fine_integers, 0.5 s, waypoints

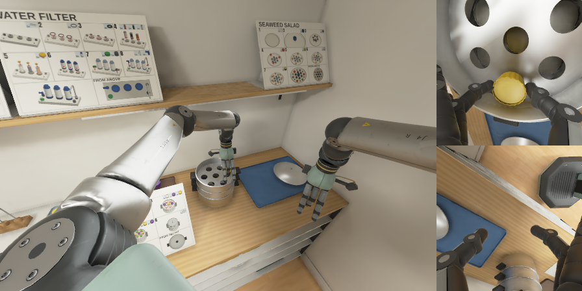R 618 -32 281, 0 0 -100, -100 -5 0, 62, tips 0 -41 145, 23 100 132, 0 39 146, -23 100 132. L 630 356 181, -15 -14 -98, 70 68 -21, 42, tips 0 31 145, 23 -94 136, 0 -29 146, -23 -90 139. Base. Head 36 35. Camera 129 53 770, 66 47 -58, 58 -81 0
61828,-3233,28113,-22735,21671,79,6161,0,-4060,14514,2303,9961,13186,0,3871,14624,-2303,9958,13188,62959,35615,18121,-11821,-28090,2934,4194,0,3107,14465,2303,-9414,13639,0,-2857,14635,-2303,-8980,13943,0,0,0,6212,6185

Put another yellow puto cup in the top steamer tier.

61830,-3272,28105,-22712,21674,103,6158,0,-4053,14523,2303,10247,12902,0,3873,14627,-2303,10247,12902,63029,35614,17752,-11819,-28091,2924,2731,0,2667,14396,2303,-9516,13589,0,-2265,14530,-2303,-9353,13658,-2,10,-1,6191,6190
